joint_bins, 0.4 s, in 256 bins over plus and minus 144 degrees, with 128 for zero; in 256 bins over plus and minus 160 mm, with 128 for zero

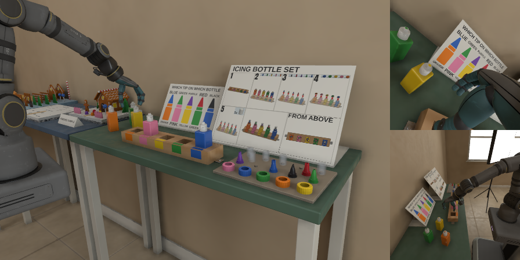R joints -36 8 -16 111 -28 31 48, 500 129 136, 0 -1 -100, 99 -11 0, 57, tips 13 4 105, 18 74 105, 4 74 105. Torso joints 509. Base. Camera -9 -855 329, 62 74 -28, 76 -65 -4

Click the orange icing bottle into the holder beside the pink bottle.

118 136 129 118 125 138 143 181 128 128 128 128 128 128 128 128 128 128 128 128 128
